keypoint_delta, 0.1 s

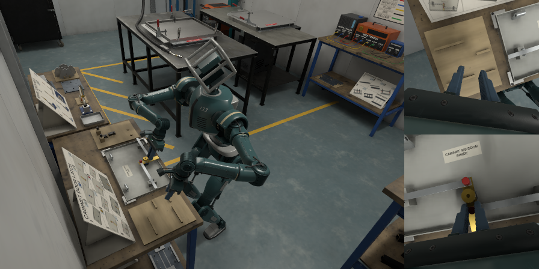R -229 1008 1069, -34 92 -21, -52 0 85, 13. L -96 917 748, -39 92 -1, -3 0 100, 30. Base. Camera 1055, 3 62 79, 100 -5 0

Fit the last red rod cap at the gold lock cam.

R499498501492500512506500490 L500500500 B500500500
